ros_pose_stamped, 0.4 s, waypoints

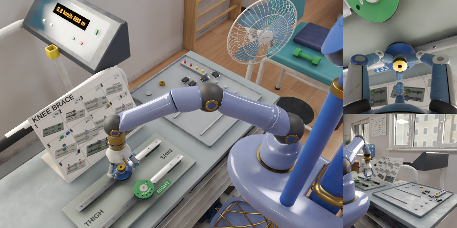R 488 438 56, 0 1 -100, 76 65 0, 33, tips 0 -24 133, 21 12 133, -22 12 133. Base. Camera -133 888 1138, 44 -53 -72, -76 -65 1
pose: {position: {x: 0.4882, y: 0.4376, z: 0.0556}, orientation: {x: -0.417, y: -0.909, z: -0.003, w: 0.002}}
gripper: {position: 0.0332}
thumb: {thumb_x: 0.0000, thumb_y: -0.0245, thumb_z: 0.1326}
index: {index_x: 0.0212, index_y: 0.0122, index_z: 0.1329}
middle: {middle_x: -0.0217, middle_y: 0.0123, middle_z: 0.1327}
base: {forward: 0.0000, left: 0.0000, turn_left: 0.000}

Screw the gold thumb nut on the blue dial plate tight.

pose: {position: {x: 0.4883, y: 0.4378, z: 0.0559}, orientation: {x: -0.312, y: -0.950, z: -0.002, w: 0.000}}
thumb: {thumb_x: 0.0000, thumb_y: -0.0244, thumb_z: 0.1326}
index: {index_x: 0.0210, index_y: 0.0122, index_z: 0.1329}
middle: {middle_x: -0.0218, middle_y: 0.0124, middle_z: 0.1326}
base: {forward: -0.0001, left: 0.0000, turn_left: 0.000}
